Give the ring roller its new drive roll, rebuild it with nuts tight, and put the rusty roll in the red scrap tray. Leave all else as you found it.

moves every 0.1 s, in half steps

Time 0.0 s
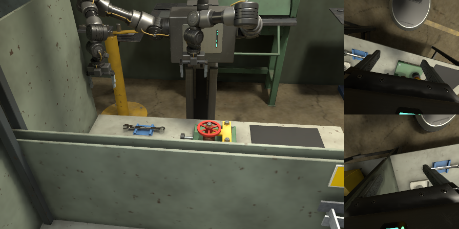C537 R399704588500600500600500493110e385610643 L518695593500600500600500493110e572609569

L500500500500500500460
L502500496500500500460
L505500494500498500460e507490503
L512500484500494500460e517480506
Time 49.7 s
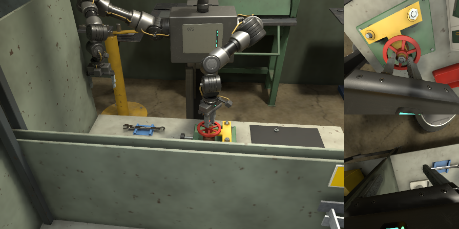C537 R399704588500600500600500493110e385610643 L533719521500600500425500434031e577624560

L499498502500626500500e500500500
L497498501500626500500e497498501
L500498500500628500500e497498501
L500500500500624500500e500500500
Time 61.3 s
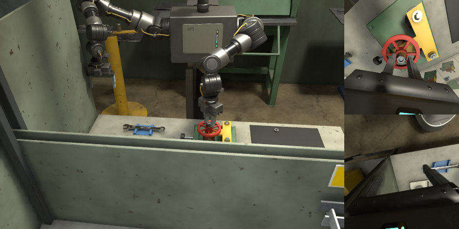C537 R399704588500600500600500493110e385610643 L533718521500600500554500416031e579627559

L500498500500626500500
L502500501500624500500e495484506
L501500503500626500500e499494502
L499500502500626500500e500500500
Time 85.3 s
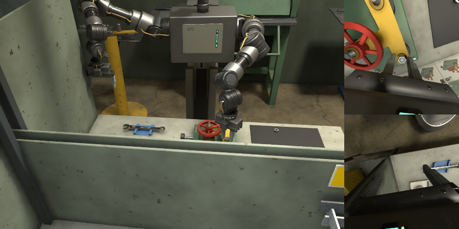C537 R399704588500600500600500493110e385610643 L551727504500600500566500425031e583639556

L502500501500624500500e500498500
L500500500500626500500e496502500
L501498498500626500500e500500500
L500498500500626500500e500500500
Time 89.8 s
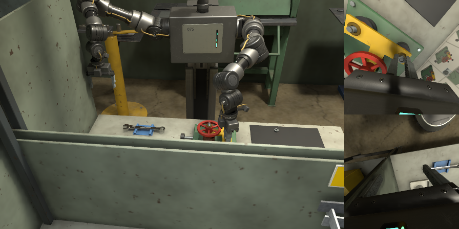C537 R399705588500600500600500493110e385610643 L551726503500600500533500406018e582643555

L502498501500378500500e497498501
L502498501500378500500e500498500
L501500503500378500500e500502500
L501500503500378500500e497502501
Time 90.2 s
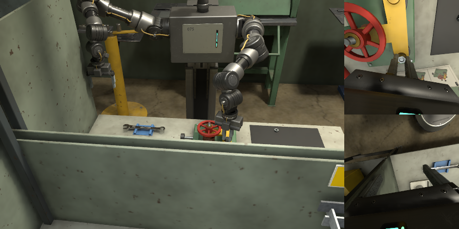C537 R399704588500600500600500493110e385610643 L551726503500600500593500464018e582643555

L501500503500384500515
L501500503500424500513
hold
L500500500
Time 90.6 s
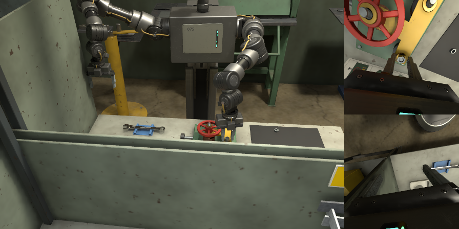C537 R399704588500600500600500493110e385610643 L552726503500600500600500508031e582644555

L498500499500504500500
L500500500500518500500
L500500500500538500500e499486502
L500498500500574500500
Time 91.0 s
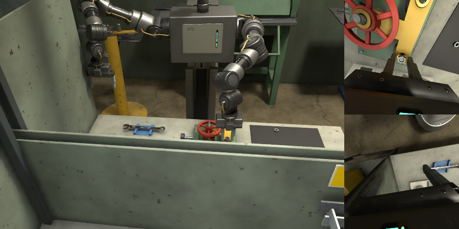C537 R399704588500600500600500493110e385610643 L551727503500600500599500489031e582643555

L500498500500606500500
L500498500500624500500
L500500500500624500500
L502500501500624500500e499490502
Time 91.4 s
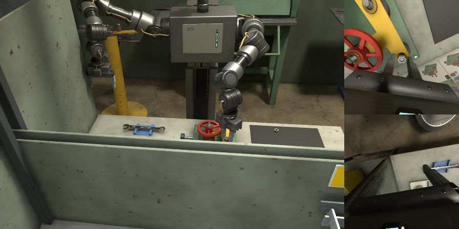C537 R399704588500600500600500493110e385610643 L551726503500600500556500417031e582639556

L502500501500626500500e500500500
L503498499500626500500e503502499
L503498499500624500500e500500500
L500500500500624500500e500500500
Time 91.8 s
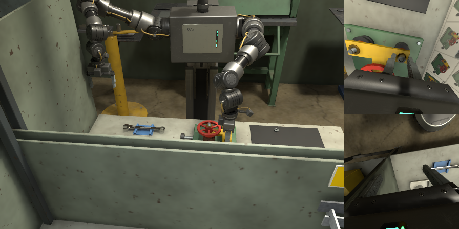C537 R399704588500600500600500493110e385610643 L552726503500600500471500404031e582639556

L497500501500626500500e500502500
L498498499500628500500e497498501
L500500500500628500500e500500500
L500498500500626500500e500498500
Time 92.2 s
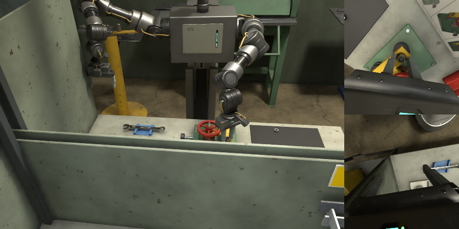C537 R399704588500600500600500493110e385610643 L551726503500600500407500463031e582638556

L502500501500624500500e500500500
L501500498500626500500e500502500
L500500500500626500500e500502500
L500500500500628500500e500500500
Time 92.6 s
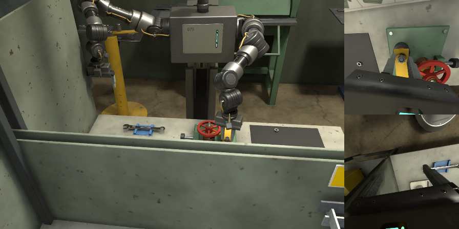C537 R399704588500600500600500493110e385610643 L551726503500600500413500549031e582639556

L500500500500626500500e500498500
L500500500500624500500e503502499
L501500503500624500500e503500499
L502502501500620500500e500500500
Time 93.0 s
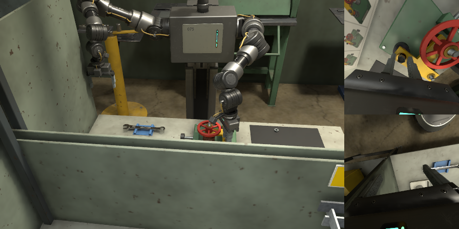C537 R399704588500600500600500493110e385610643 L551726503500600500483500598031e582639556

L502498501500612500500e502494501
L502498501500594500500
L502498501500570500469
L499500502500538500500
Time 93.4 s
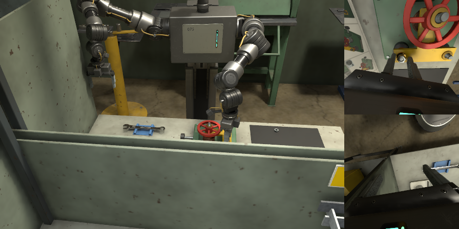C537 R399704588500600500600500493110e385610643 L551726503500600500542500591029e582637556

hold
hold
hold
hold
L502500501500452500500
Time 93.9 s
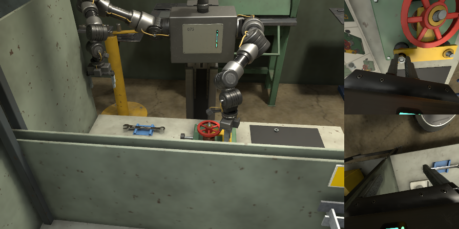C537 R399704588500600500600500493110e385610643 L551726503500600499543500590018e582636556

L502500501500404500500
L500500500500378500500
L500500500500376500500
L502500501500378500500
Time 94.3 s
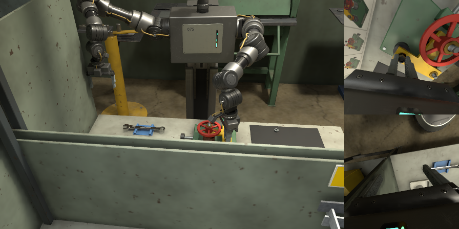C537 R399704588500600500600500493110e385610643 L551726503501600500470500595018e582641556

L502500501500378500500e501510498
L501500503499378502500e504498500
L501500503500376500500e503500499
L501500503500378500500e500502500
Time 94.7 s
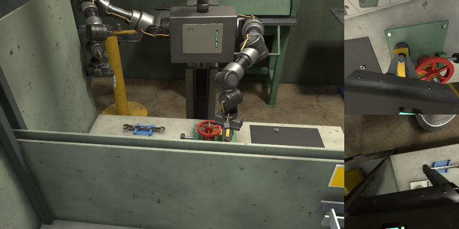C537 R399704588500600500600500493110e385610643 L551726503500600500407500538018e582642555

L502500501500380500500e500500500
L502500501500378500500
L502502501500376500500e500502500
L502500501500376500500e500498500
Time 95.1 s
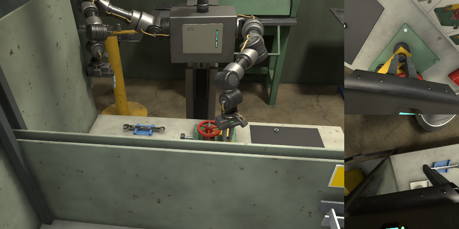C537 R399704588500600500600500493110e385610643 L551726503500600500411500454018e582643555

L502500501500378500500e500498500
L502500501500378500500e500500500
L502500501500376500500e503500499
L502500501500376500500e500500500
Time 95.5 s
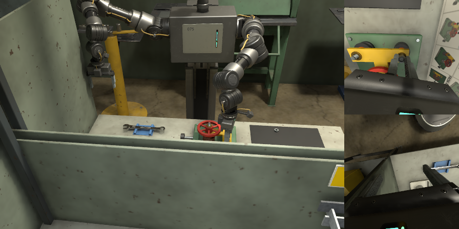C537 R399705588500600500600500493110e385610643 L551726503500600500477500403018e582643555

L502500501500376500500e503500499
L502500501500378500500e504494500
L502500501500378500500e504496500
L502500501500376500500e503502499
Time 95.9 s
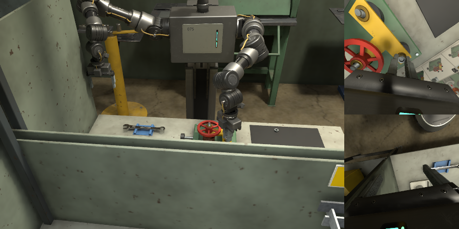C537 R399705588500600500600500493110e385610643 L551726503500600500560500420018e582642555

L502500501500376500500e500502500
L502500501500378500500e500502500
L502500501500386500515
L502500501500426500513e501508498
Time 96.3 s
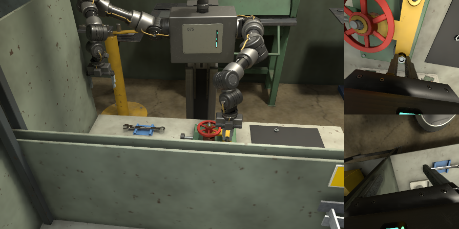C537 R399704588500600500600500493110e385610643 L551726503500600500600500493018e582644555

L502500501500470500500
hold
L500502500500504500500
L500500500500518500500
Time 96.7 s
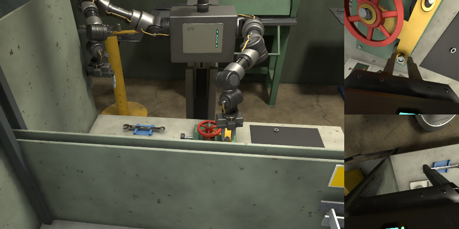C537 R399704588500600500600500493110e385609643 L552726503500600500600500506031e582644555

L500500500500540500500
L500498500500576500500
L499498502500606500500e503472503
L499498502500622500500
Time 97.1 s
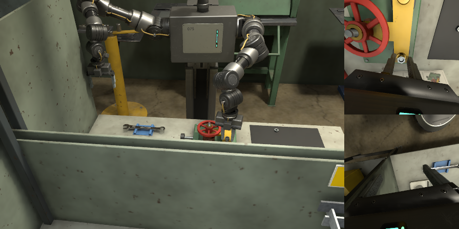C537 R399704588500600500600500493110e385610643 L551726503500600500591500458031e582641555

L499500502500626500500
L498498499500626500500e499492502
L500498500500626500500e500500500
L500500500500626500500e503504499
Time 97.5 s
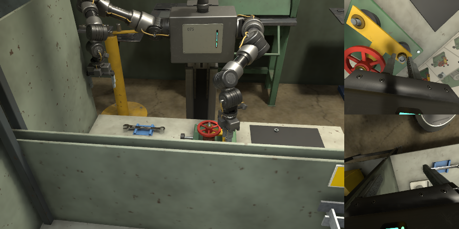C537 R399704588500600500600500493110e385610643 L551726504500600500525500403031e582638556

L501500498500628500500e500500500
L500500500500626500500e500500500
L500500500500624500500e500500500
L502500501500624500500e500500500
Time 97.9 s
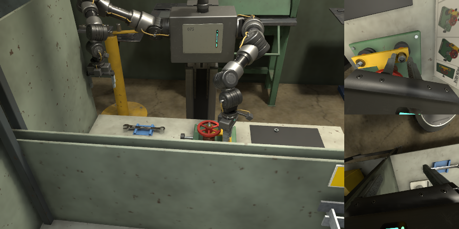C537 R399704588500600500600500493110e385610643 L551726503500600500440500420031e582638556

L502502501500624500500e500500500
L500500500500626500500e500500500
L500500500500626500500e500500500
L500500500500626500500e500500500
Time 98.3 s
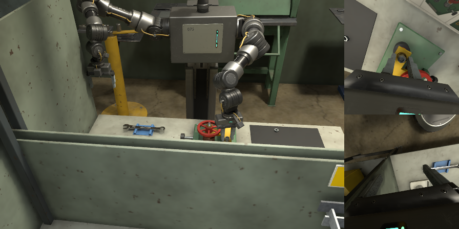C537 R399704588500600500600500493110e385610643 L551726503500600500400500496031e582638556

L500500500500626500500e500500500
L500498500500626500500e500500500
L500498500500628500500e500500500
L501500498500628500500e500500500
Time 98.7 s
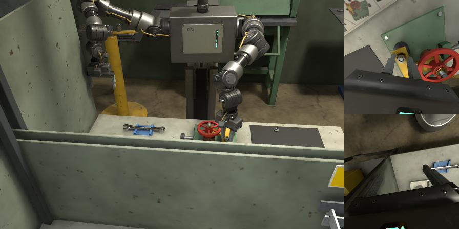C537 R399704588500600500600500493110e385610643 L551726503500600500435500576031e582638556

L501500498500624500500e500500500
L502500501500620500500e500498500
L501500503500612500500e503502499
L502500501500592500500
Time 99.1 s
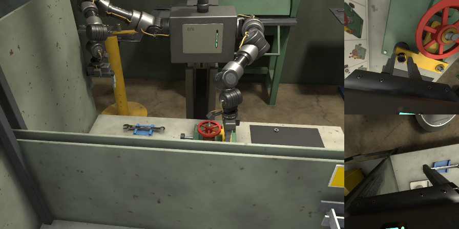C537 R399704588500600500600500493110e385610643 L551726503500600500513500599031e582638556

L500502500500570500469
L500500500500540500500
hold
hold
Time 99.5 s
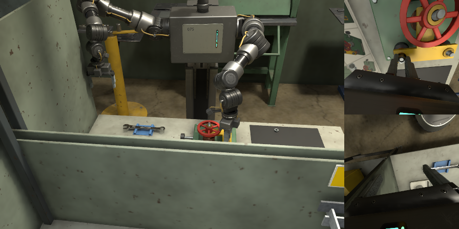C537 R399704588500600500600500493110e385610643 L551726503500600500545500589019e582637556

hold
hold
hold
hold
L502498501500452500500
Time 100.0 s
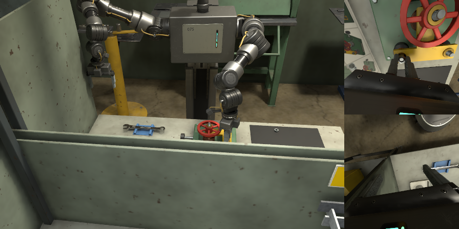C537 R399704588500600500600500493110e385610643 L551726503500600500543500590018e582637556

L502498501500406500500
L502498501500382500500
L502498501500382500500
L502498501500382500500
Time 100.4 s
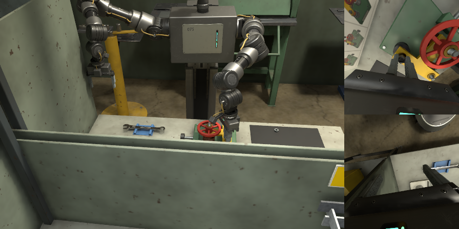C537 R399704588500600500600500493110e385610643 L551726503500600500463500593018e582641555

L502498501500382500500e501508498
L502498501500382500500e503498499
L502498501500380500500e500498500
L502498501500380500500e500500500
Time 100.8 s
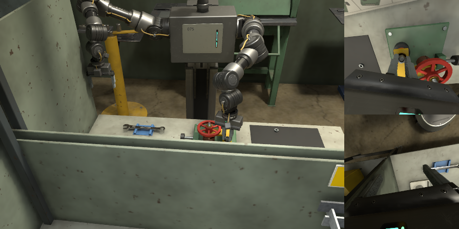C537 R399705588500600500600500493110e385610643 L551726503500600500406500534018e582643555

L502498501500380500500e500502500
L502498501500380500500e500500500
L502498501500380500500e500500500
L502498501500382500500e502494501
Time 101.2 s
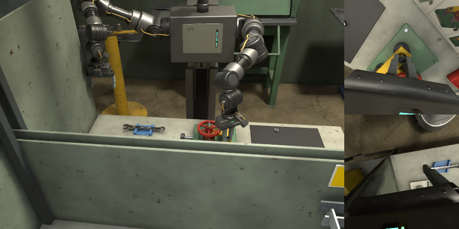C537 R399704588500600500600500493110e385610643 L551726503500600500412500452018e582643555

L500498500500382500500e500498500
L500498500500380500500e497498501
L500496500500380500500e497498501
L500496500498380499500e502494501
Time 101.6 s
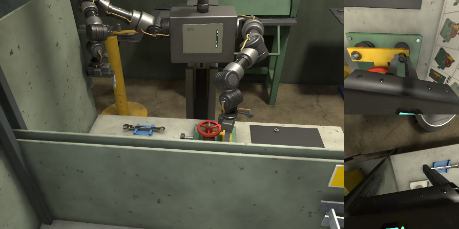C537 R399704588500600500600500493110e385610643 L551726503500600500477500403018e582643555

L500496500500380500500e500500500
L500496500500380500500e497498501
L500496500500382500500e497496501
L500496500500382500500
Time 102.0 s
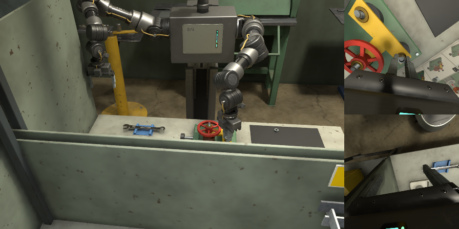C537 R399704588500600500600500493110e385610643 L551726503500600500558500419018e582642555

L500496500500378500500e500498500
L500496500500380500500e500496500
L501496498500388500500e502490501
L500496500500428500500
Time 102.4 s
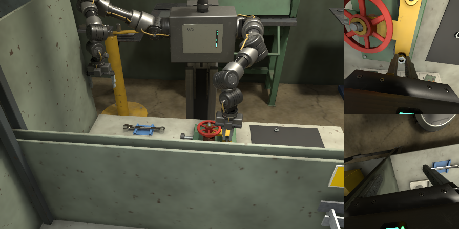C537 R399704588500600500600500493110e385610643 L551725503500600500599500485018e582642555

L500492500500472500500
L500490500
hold
hold
hold
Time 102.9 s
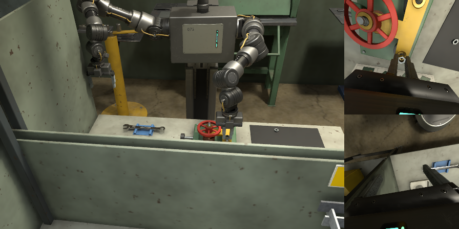C537 R399704588500600500600500493110e386610643 L551724503500600500600500491018e582641556

L502490501
L504476502500502500500
L513460501500512500500
L525454503500522500500
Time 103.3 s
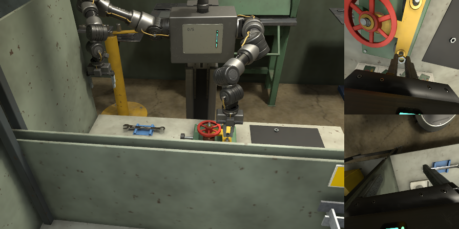C537 R399704588500600500600500493110e385610643 L552720503500600500599500488018e583638556

L554462497500530500500e549454503
L586476491500536500500e565456502
L610494487500540500500e581476500
L619512487500542500500
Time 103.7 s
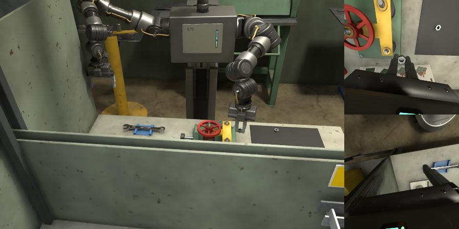C537 R399704588500600500600500493110e385610643 L567714502500600500593500464018e596630556

L613540489500544500500
L594564488500544500500
L567592489501542498500e534570489
L542608486501540498500e516592485
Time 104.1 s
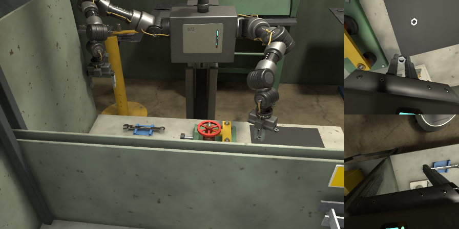C537 R399704588500600500600500493110e385610643 L587726499500600500578500437018e608637555

L524614491500536500500e503592488
L513600495498532499500e497576492
L506576501498520499500e495560496
L499550502
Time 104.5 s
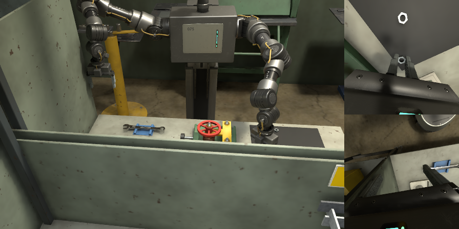C537 R399704588500600500600500493110e385610643 L591747498500600500562500422018e608654554

L497528501
L497516501
L499508502
L499506502
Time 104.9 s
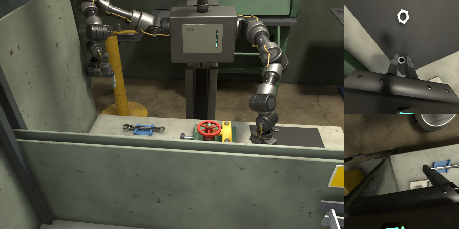C537 R399704588500600500600500493110e385610643 L590751499500600500562500422018e607657554

hold
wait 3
L500502500500500500515
hold
hold
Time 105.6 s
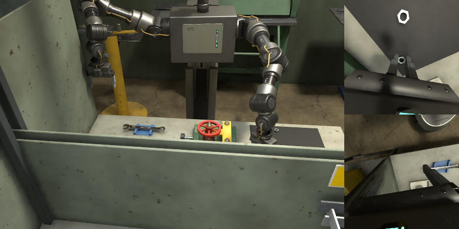C537 R399704588500600500600500493110e385610643 L590751499500600500562499422022e607657554

hold
L499502502
hold
L499498502
L497494501
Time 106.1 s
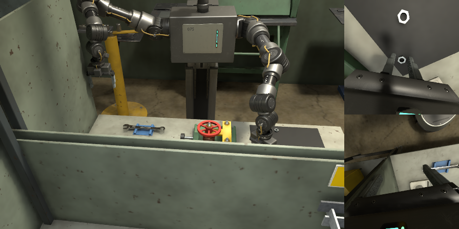C537 R399704588500600500600500493110e385610643 L590751499500600500562500422033e607657554

L497480501500502500508
L499462502500506500500
L499438502500516500500
L496412500500530500500
